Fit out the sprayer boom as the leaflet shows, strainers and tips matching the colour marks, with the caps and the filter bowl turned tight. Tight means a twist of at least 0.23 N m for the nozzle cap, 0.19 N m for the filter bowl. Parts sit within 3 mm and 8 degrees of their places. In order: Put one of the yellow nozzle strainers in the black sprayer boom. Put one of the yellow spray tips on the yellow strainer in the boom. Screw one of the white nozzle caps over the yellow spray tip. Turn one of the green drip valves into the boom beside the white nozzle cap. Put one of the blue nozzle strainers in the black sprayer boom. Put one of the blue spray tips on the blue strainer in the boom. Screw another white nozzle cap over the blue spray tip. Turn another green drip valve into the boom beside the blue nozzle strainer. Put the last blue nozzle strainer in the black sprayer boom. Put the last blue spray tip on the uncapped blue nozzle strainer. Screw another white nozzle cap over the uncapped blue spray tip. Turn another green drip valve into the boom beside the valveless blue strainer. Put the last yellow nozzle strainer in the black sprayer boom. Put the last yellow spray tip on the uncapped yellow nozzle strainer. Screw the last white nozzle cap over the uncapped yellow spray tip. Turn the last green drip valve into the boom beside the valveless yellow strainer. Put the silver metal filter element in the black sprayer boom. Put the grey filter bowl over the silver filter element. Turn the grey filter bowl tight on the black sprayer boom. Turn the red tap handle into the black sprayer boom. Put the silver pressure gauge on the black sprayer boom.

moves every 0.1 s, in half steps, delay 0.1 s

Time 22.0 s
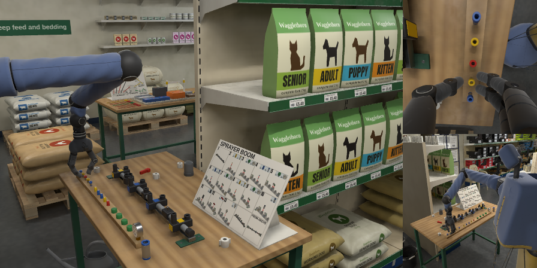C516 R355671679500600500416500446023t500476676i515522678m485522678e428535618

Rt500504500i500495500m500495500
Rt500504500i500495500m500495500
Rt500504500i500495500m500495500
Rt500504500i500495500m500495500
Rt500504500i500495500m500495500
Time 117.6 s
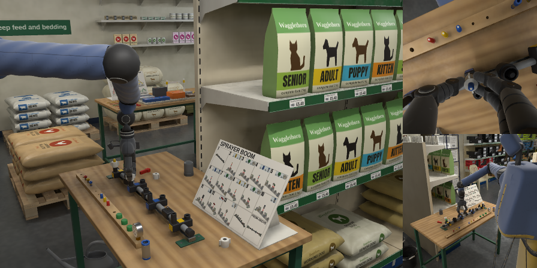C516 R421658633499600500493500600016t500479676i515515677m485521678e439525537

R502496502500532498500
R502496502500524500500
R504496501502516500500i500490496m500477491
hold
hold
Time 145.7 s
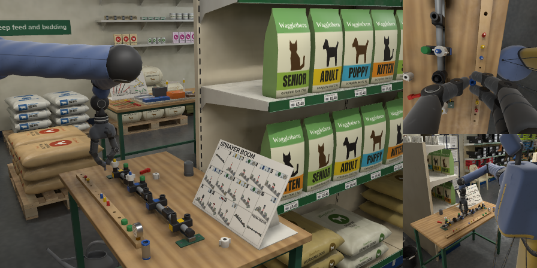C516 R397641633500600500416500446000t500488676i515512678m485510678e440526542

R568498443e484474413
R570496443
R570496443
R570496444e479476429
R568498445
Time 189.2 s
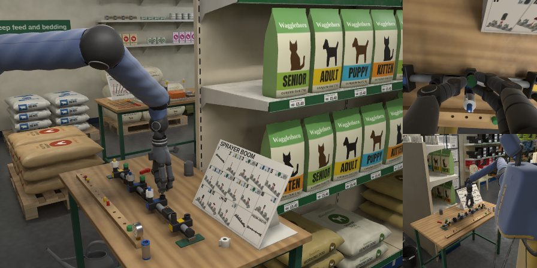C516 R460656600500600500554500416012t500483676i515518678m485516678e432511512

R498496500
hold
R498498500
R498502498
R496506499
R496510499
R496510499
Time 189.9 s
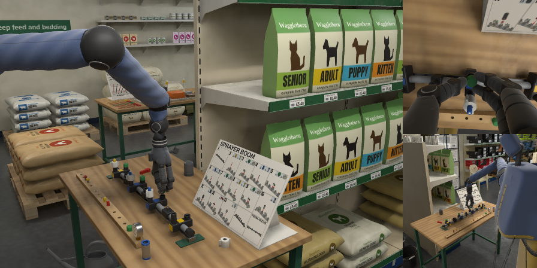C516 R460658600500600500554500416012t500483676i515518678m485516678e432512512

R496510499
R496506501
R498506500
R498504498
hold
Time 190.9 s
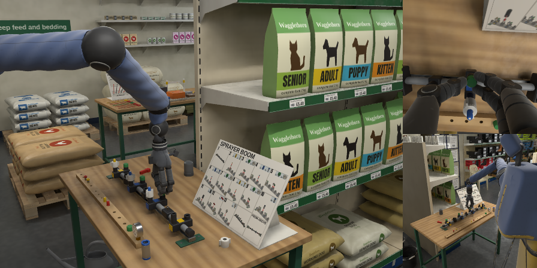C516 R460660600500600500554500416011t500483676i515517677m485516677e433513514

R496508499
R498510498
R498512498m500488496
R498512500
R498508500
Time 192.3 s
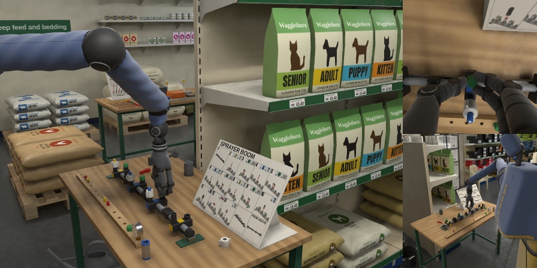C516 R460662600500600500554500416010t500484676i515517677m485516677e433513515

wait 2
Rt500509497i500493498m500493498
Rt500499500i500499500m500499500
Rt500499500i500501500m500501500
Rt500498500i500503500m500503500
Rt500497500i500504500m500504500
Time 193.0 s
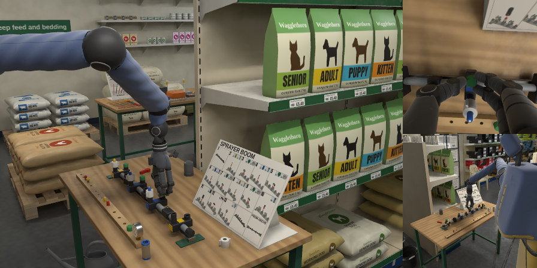C516 R460662600500600500554500416014t500481676i515519678m485517678e433513514

Rt500491500i500508500m500509500
Rt500490500i500510500m500511500
R498496498i500506500
Rm500504500
hold
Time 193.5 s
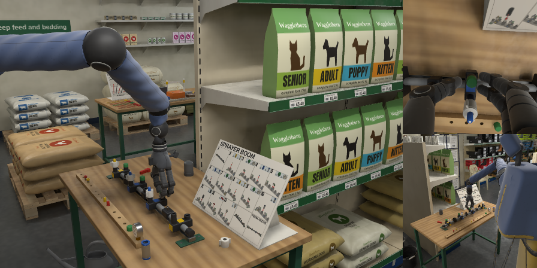C516 R460662600500600500554500416035t500471676i515529678m485528678e433513514

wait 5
R497496496
hold
hold
hold
R498490498
R498480498
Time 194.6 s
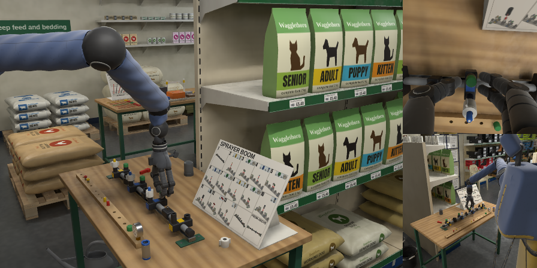C516 R460662600500600500554500416036t500470676i515529678m485529678e433513514

R498466498500502500500
R496454501500506500500
R498442500500508500500
R496432499500508500500
R487424505498512500500e492494481
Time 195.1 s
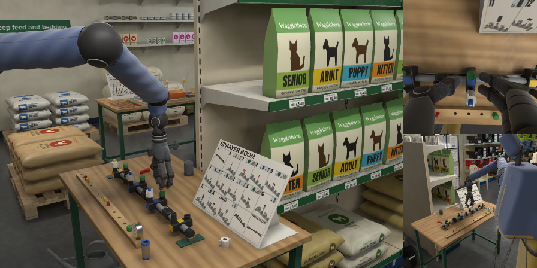C516 R460651600500600501550500413036t500470676i515529678m485529678e431510510

R475426516498518500500
R453454530500526502500
R431484543500532502500
R418504550498532500500
R418506550498532500500
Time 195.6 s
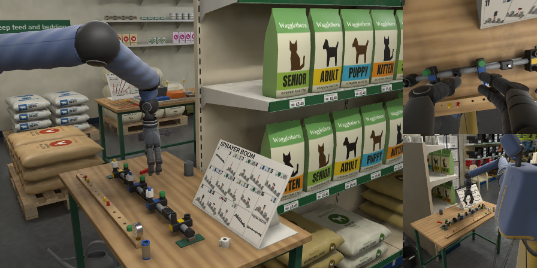C516 R449639607500600501530501405036t500470676i515529678m485529678e430509508

R418506550500534500500
R420504545500534500500
R418504546500534502500
R420504547500534502500
R422506549500532500500
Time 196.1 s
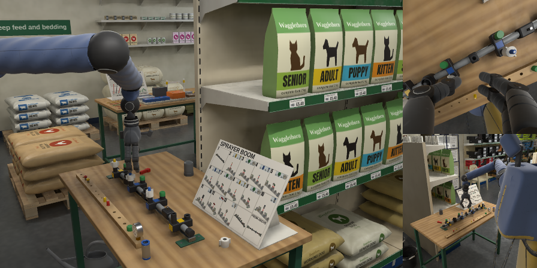C516 R428641620500600500499500400036t500470676i515529678m485529678e435515519

R422506549500532500500
R420504549500534502500
R418504548500534502500
R420504547500534500500e510532567
R420504545500532500500
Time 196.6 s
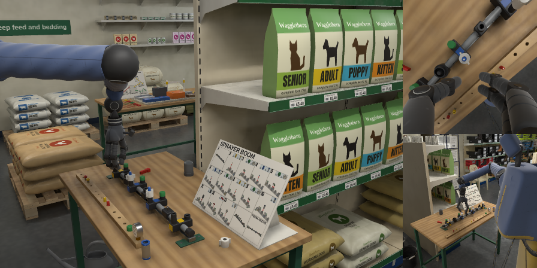C516 R408643634500600500468500405036t500470676i515529678m485529678e438525534

R422504547500532500500e507532574
R420506547500534500500
R415502554500538500500
R417504552500534500500
R420506547500532500500
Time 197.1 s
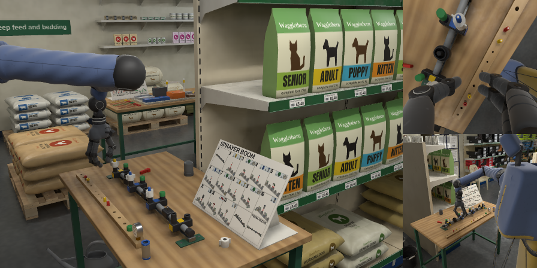C516 R385646648500600500438500421036t500470676i515529678m485529678e440537560

R420506547500534500500
R424512547500532500500e489524586
R431522541500528500500e489506584
R451534529500522500500e491494565
R471546516500516500500e494492542
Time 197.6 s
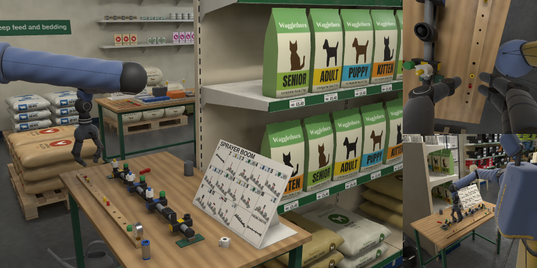C516 R368650659501600500421500439036t500470676i515529678m485529678e438542580

R485548505500510502500
R492544500500506502500
R497538496
R500530498502502500500
R498520498
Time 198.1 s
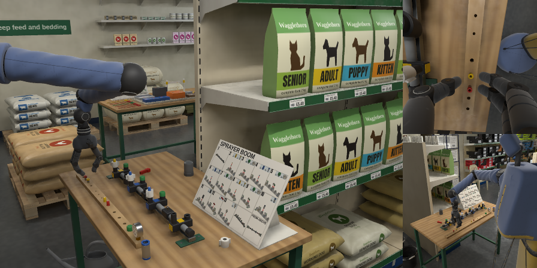C516 R366662661500600499416500445036t500470676i515529678m485529678e436544587

R498510498
R498504498
hold
hold
hold
R498500498t500505500i500496500m500496500
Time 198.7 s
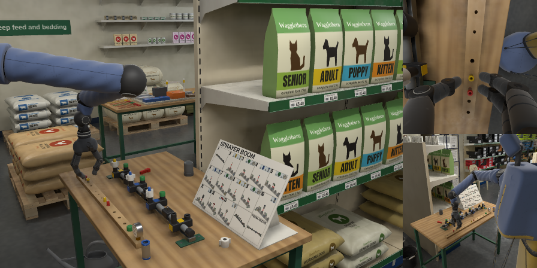C516 R366665661500600500416500445036t500470676i515529678m485529678e436546587

R498504498
R496510499i500496500
R496516501t500505500i500496500m500496500
R498518500i500496500m500496500e498502502
R498516500i500496500
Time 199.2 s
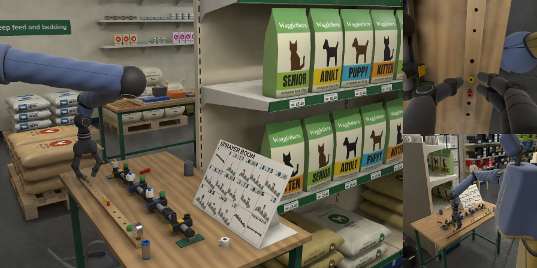C516 R366669661500600500416500445024t500477676i515523678m485524678e435547588

R498510498i500499500m500499500
R497508496t500506498i500496499m500496499
Rt500501500i500499500m500500501
Rt500505498i500497499m500497499
Rt500497501i500501501m500500501
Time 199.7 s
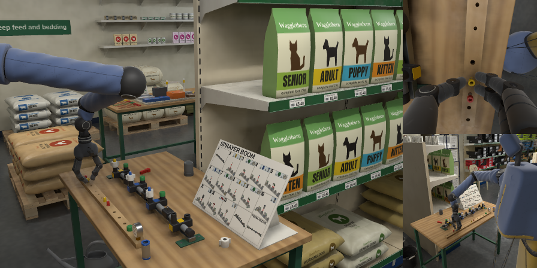C516 R366671661500600500416500445016t500482675i515520677m485520677e435547588

hold
Rt500501502i500498501m500498501
Rt500503501i500495500m500495500
Rt500505500m500495500
Rt500506500i500495500m500495500
Rt500505500i500495500m500495500
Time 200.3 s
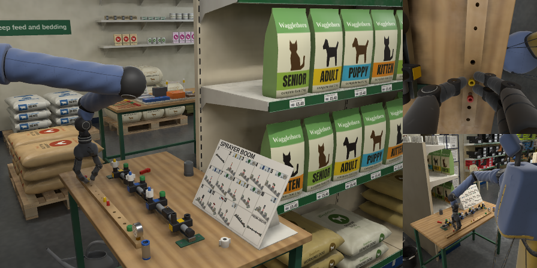C516 R366671661500600500416500445011t500483677i515516678m485516678e435547588

Rt500505500i500495500m500495500
Rt500501500i500495500m500494500
Rt500503499i500499499m500498499
Rt500505497i500498498m500497498
Rm500498498
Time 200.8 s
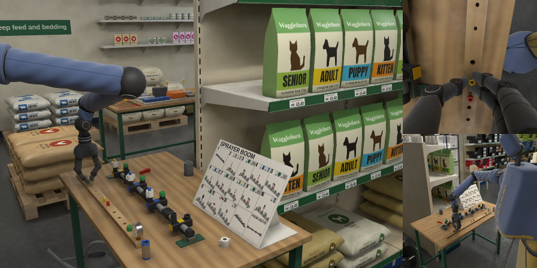C516 R366671661500600500416500445003t500487677i515512679m485512679e435547588

Rt500506498i500496499m500496499
Rt500504499i500497500m500497499
R498490498
R496482499
R496472499
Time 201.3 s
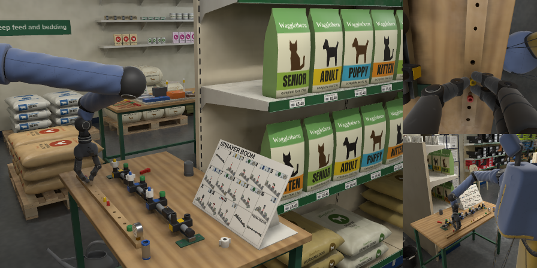C516 R366671661500600500416500445001t500489676i515512678m485512678e435547588

R496462499
R498450500
R500438498
R501426496
R504420491
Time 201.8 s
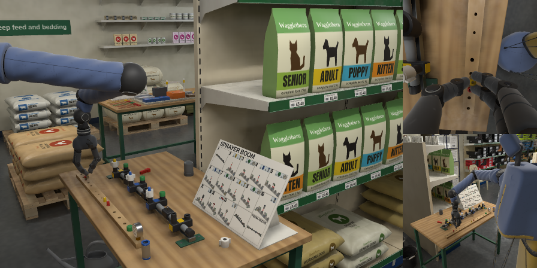C516 R366660661500600500416500445001t500489676i515512678m485512678e436543586

R518422478m500496499
R533432464t500504499i500497499
R549452451498502500500
R557472439
R560488436498500500500
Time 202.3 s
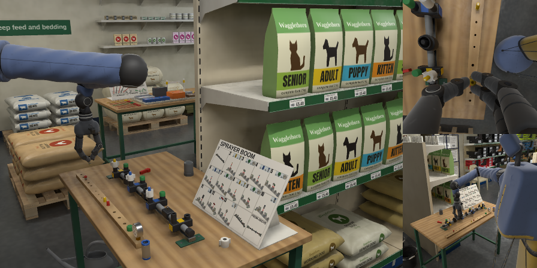C516 R373642654500600500416500446001t500489677i515512678m485512679e439535573

R560496436m500497499
R562500436498500500500
R562498436
R562498434
R562498434
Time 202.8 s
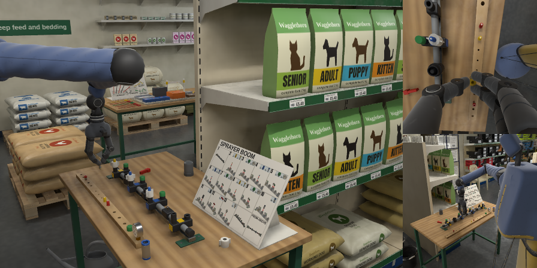C516 R392641636499600499416499446001t500489677i515512678m485512679e440527542

R562496434498500500500
R562496436
R562496436e479478410
R560496436500500500500
R562496434e475480419
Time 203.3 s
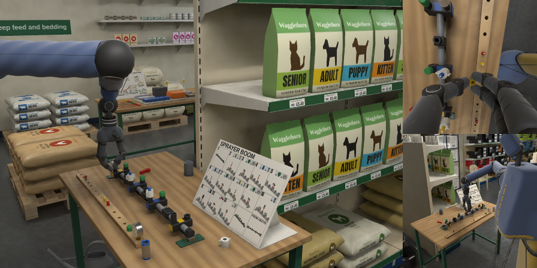C516 R407641620499600498416498446001t500489677i515512678m485512679e436521523

R564496436500500500500
R562498434e475480430
R562496434
R565500431500500500500
R565502429
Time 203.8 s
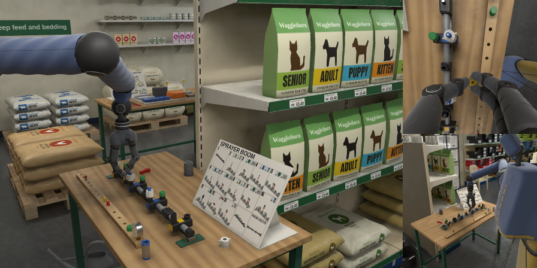C516 R424641603498600498416497446000t500489677i515512678m485512679e430515504

R564496436498500500500e476488452
R563496438
R563496438
R564496436e480486465
R562498436500500500500
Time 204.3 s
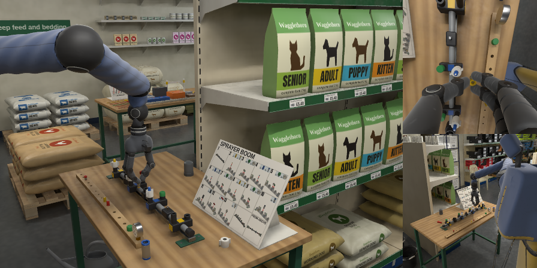C516 R442641585497600497416496446000t500489677i515512678m485512679e423510491

R562498436
R562498434e488492480
R562496434
R561496438500500500500
R557498439498500500500e495498495
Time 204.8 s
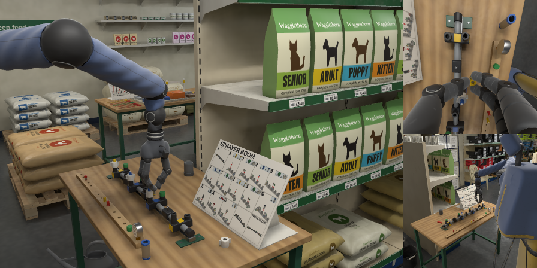C516 R460641568496600497416495446000t500489677i515512678m485512679e418507484

R552494446
R547496449
R540498457
R531502465e506506507
R523508475
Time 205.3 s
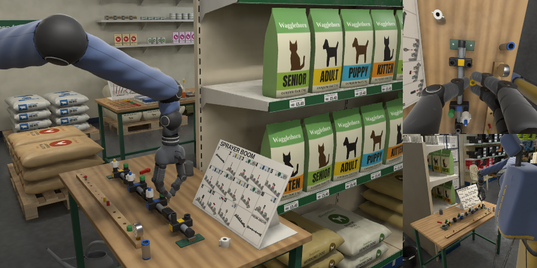C516 R475642553495600497416494446000t500489677i515512678m485512679e416505481

R515514485
R505516495
R498512500
R496504501
hold
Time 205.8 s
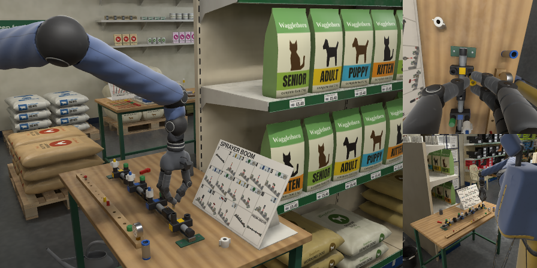C516 R478646550496600497416494446000t500489677i515512678m485512679e417506482

hold
hold
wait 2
R498498502
hold
hold
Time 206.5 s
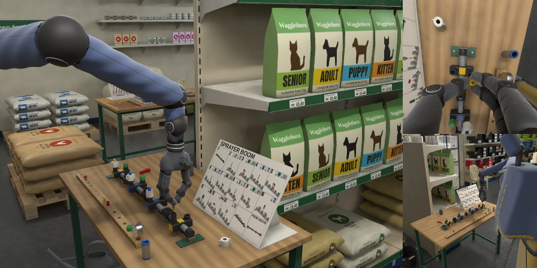C516 R478646550496600497416495446000t500489677i515512678m485512679e417506482

R498496500
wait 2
R496500501
R496504503
R496508503
R496512501
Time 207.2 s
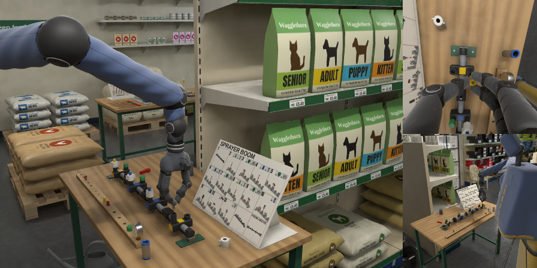C516 R478647551496600497416495446000t500489677i515512678m485512679e417506482

R496516499
R496518499
R498516500
R498516500
R496516501e512516516
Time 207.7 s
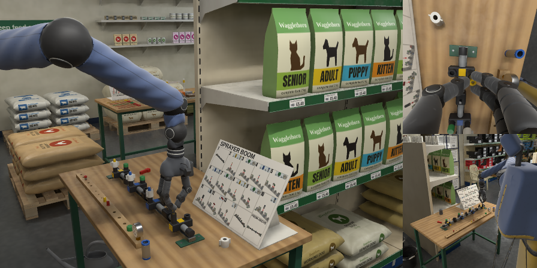C516 R478652550496600497416495446000t500489677i515512678m485512679e418507484

R496516501
R498510500500500500500
R498506498
R498502500
hold
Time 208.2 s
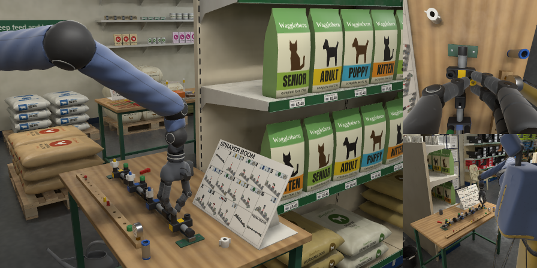C516 R477656551495600496416494446000t500489677i515512678m485512679e419509486

hold
Rt500502499i500499499m500498499
Rt500496499i500503499m500503499
Rt500490500i500508500m500508500
Rt500489500i500509500m500509500
Ri500509500m500509500
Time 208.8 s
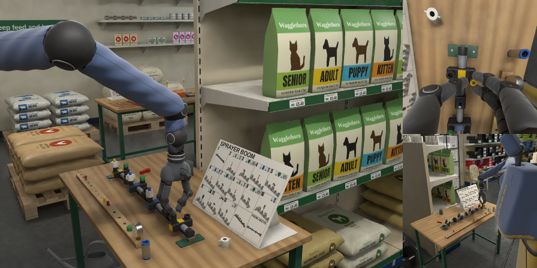C516 R477656551495600496416494446011t500483676i515516678m485516678e419509486

Rt500496500i500506500
Ri500502500m500502500
hold
Rm500499500
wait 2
R498488500
R498480498502500498500
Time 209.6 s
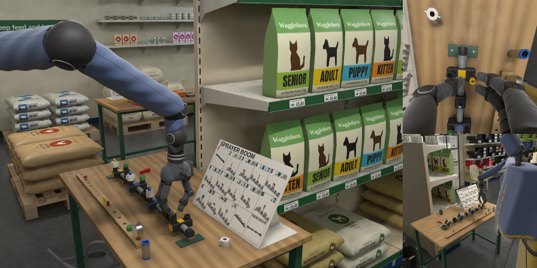C516 R477656551496600496416494446023t500477677i515522678m485522678e419509486

R496468499
R494456501504500497500
R489446506505500495500e483494475
R480444510505500495500
R458462531
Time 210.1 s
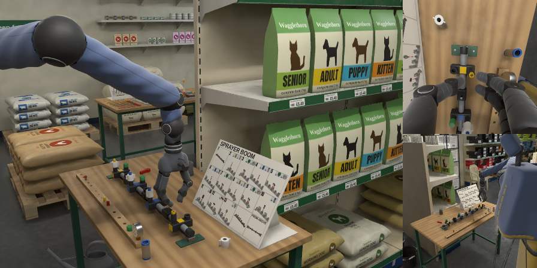C516 R476645551499600499416499446023t500477677i515522678m485522678e415506480

R438486546500500498500e502506502
R428504556
R426506556
R426506556500500502500e514514518
R424506557
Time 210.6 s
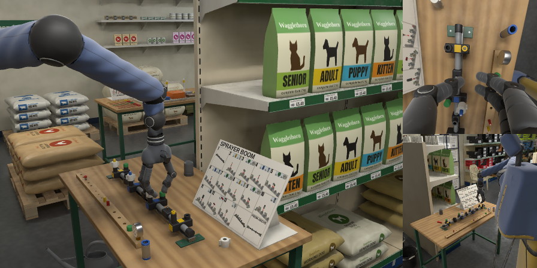C516 R460643564501600499416500446023t500477677i515522678m485522678e414506479

R424506555
R424506555e520514527
R424506555
R426506554
R426506554e524516536
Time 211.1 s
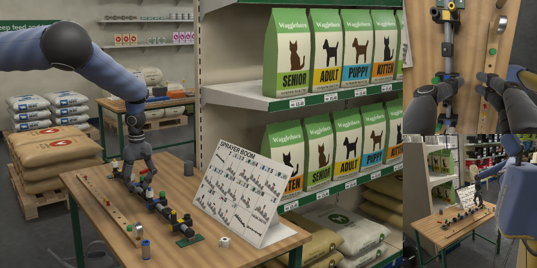C516 R440646578501600500416500446023t500477677i515522678m485522678e418509484

R426504554
R426504554
R426504554
R424504557e528524554
R426506556
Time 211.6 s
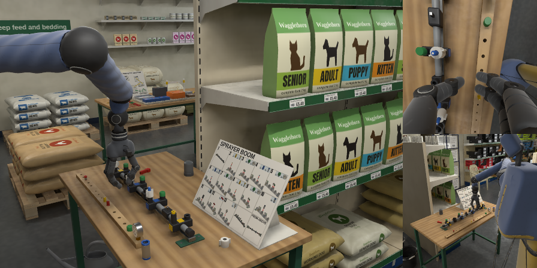C516 R419648595500600500416500446023t500477677i515522678m485522678e427514499

R426506554
R427504552
R431510549
R436518544
R452532533
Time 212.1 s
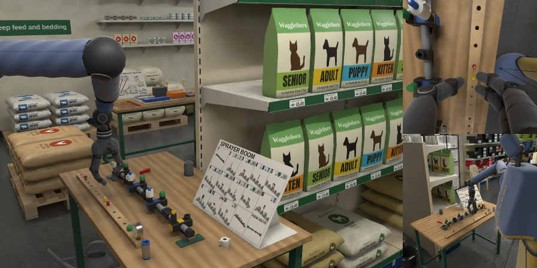C516 R401651609500600500416500446023t500477677i515522678m485522678e434521517

R468544521
R484548510
R492544502
R497534496
R495526497
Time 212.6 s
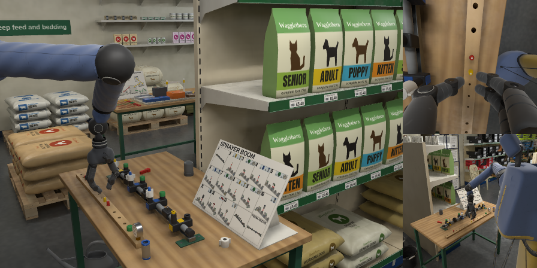C516 R397663612500600499416500446023t500477677i515522678m485522678e437524526

R496518499
R498512498
hold
R498500498
hold
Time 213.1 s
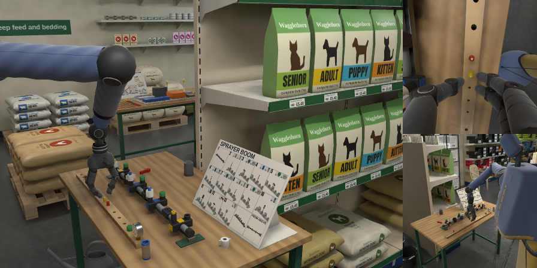C516 R397667612500600500416500446023t500477677i515522678m485522678e437526528

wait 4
R497496496
hold
hold
hold
R498502500e502490508
R498510500
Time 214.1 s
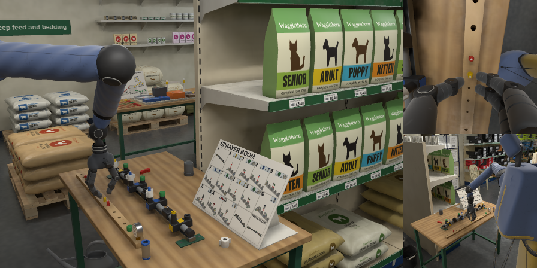C516 R397667612500600500416500446023t500477677i515522678m485522678e437525528

R498518500
R496524501
R498518498
R498510498
R498502498
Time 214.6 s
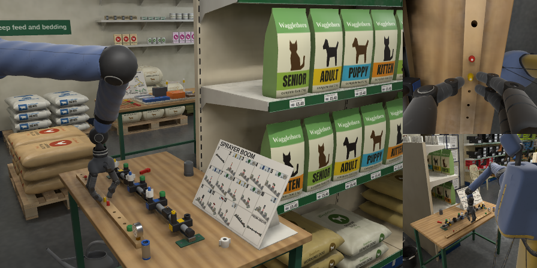C516 R397672612500600499416500446023t500477677i515522678m485522678e438526531

hold
hold
Rt500504500i500497500m500496500
Rt500505500i500496500m500495500
Rt500505500i500496500
Rt500505500i500496500m500495500
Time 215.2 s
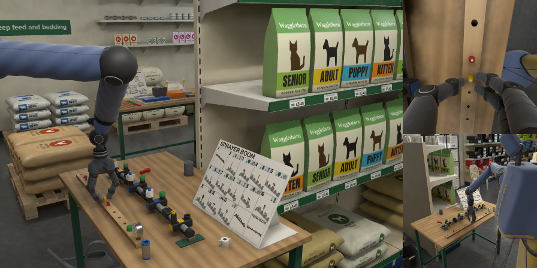C516 R397673612500600500416500446017t500480677i515520678m485519678e438526531

Rt500505500i500496500m500495500
Rt500505500i500496500m500495500
Rt500505500i500496500m500495500
Rt500505500i500496500m500495500
Rt500499500i500501500m500495500
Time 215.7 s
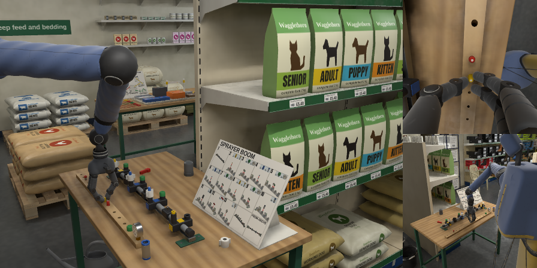C516 R397673612500600500416500446005t500487677i515515678m485512678e438526531

Rt500502499i500499499m500500499
Rt500505498i500496499m500499499
Ri500496499
Ri500496499
Rt500503499
